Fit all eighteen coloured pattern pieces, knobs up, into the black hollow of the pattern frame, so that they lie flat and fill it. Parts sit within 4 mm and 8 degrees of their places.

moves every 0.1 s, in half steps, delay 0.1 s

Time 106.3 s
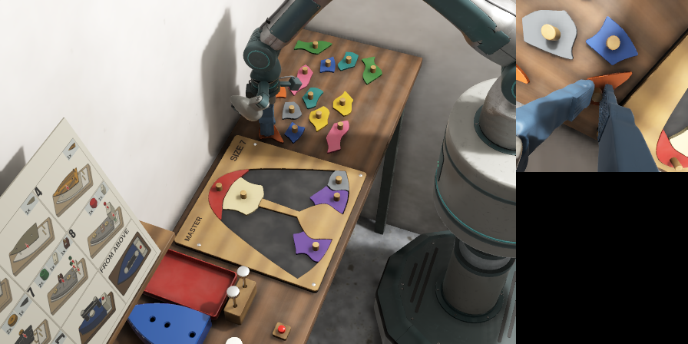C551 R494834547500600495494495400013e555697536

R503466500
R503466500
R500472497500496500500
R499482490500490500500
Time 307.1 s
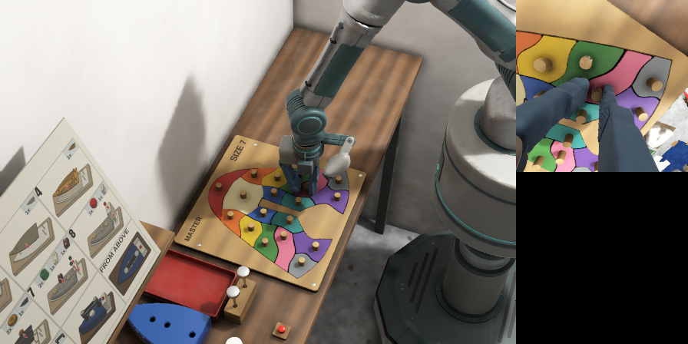C551 R518833500504600500598496480020e564687508

R507486501
R504476501
R504468501
R504462501500500500506
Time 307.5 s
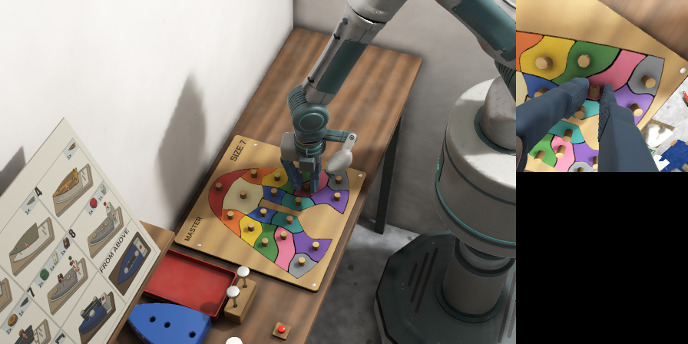C551 R519830500504600500598496480020e566685508

R507454504
R507446507500500500518
R511440517
R516438530500500500513
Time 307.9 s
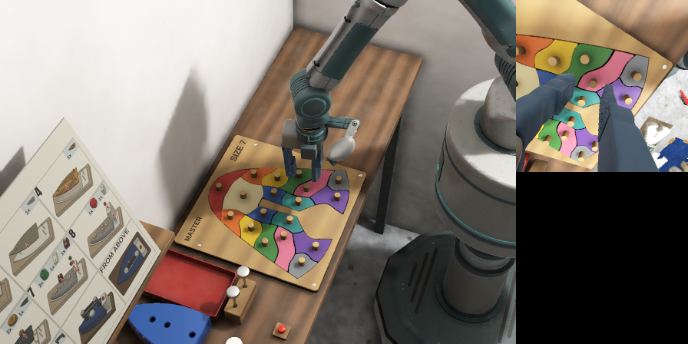C551 R520819501504600500598496480038e572679510

R523440551
R529446568501500499510
R537452579
R542458586
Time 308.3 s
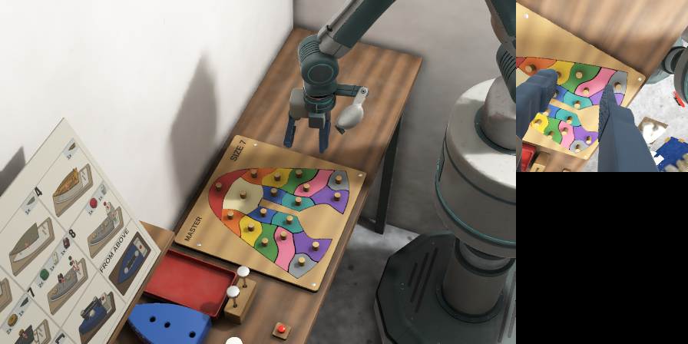C551 R525807513503600500598497480060e584672516

R543466593
R542476594
R537484587
R533488575
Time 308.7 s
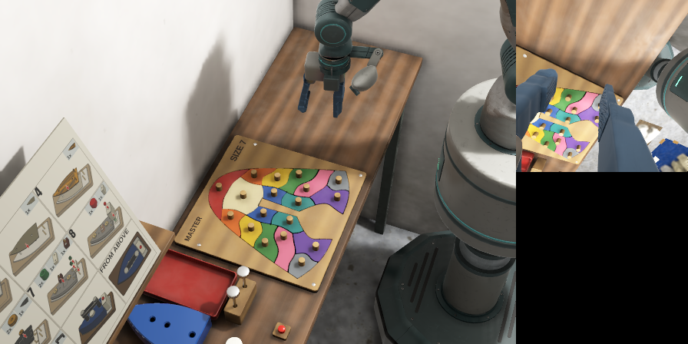C551 R534801533504600499598496480060e594667523

R529492559
R524494547
R516496532
R511496520
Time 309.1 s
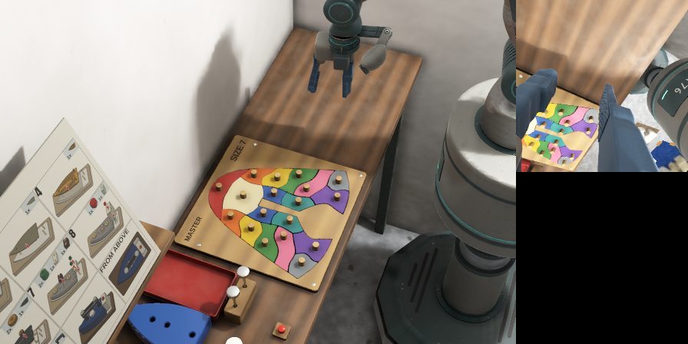C551 R539799545504600499598496480060e599665528

hold
hold
hold
hold
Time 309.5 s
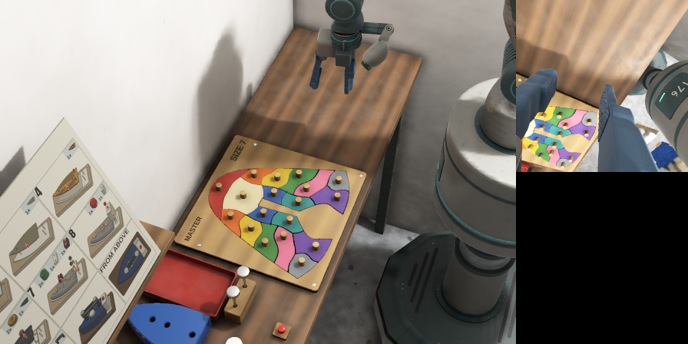C551 R540799547504600500598496480060e600665528

hold
R500498500
hold
hold
hold
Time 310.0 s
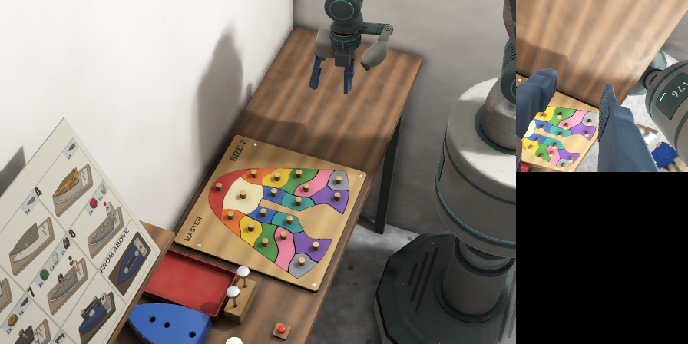C551 R540799547504600500598496480060e599665528

hold
hold
hold
hold
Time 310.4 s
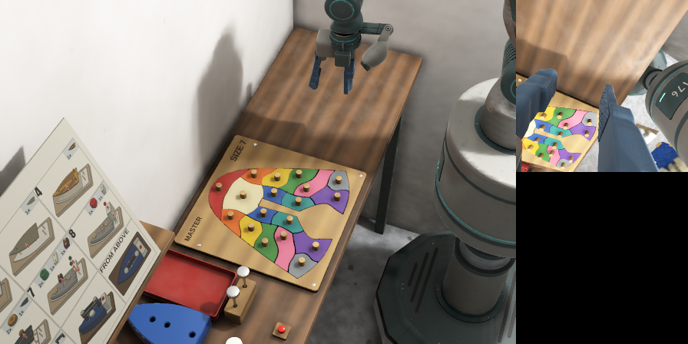C551 R540799547504600500598496480060e599665528

hold
hold
hold
hold
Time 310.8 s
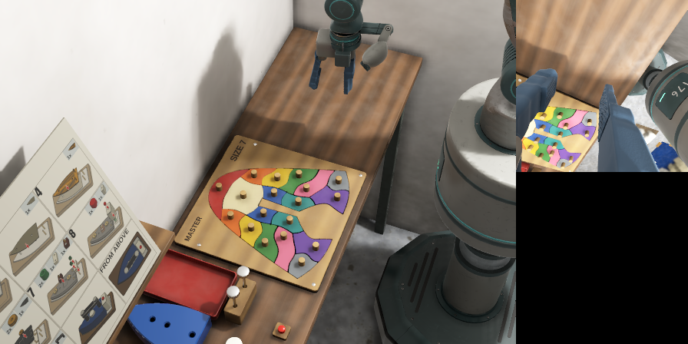C551 R540799547504600500598496480060e599665528

done
